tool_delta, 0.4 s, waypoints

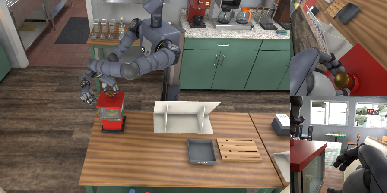R -337 1017 1123, 55 62 -56, -23 -53 -82, 41, tips 15 19 124, 24 75 125, 6 75 125, -10 40 66, -21 39 60. L -212 923 1103, 0 100 0, -98 0 18, 32, tips 16 -23 125, 24 -70 126, 7 -70 125, -10 -43 56, -22 -42 51. Base. Camera 2000, 1 65 76, 100 -1 0

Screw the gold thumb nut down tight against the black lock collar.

R500500500500500500501t500500500i500501500m500501500r500500500l500500500 L501500500500500500511t499505500i500494500m500495500r500502507l501502506 B500500500
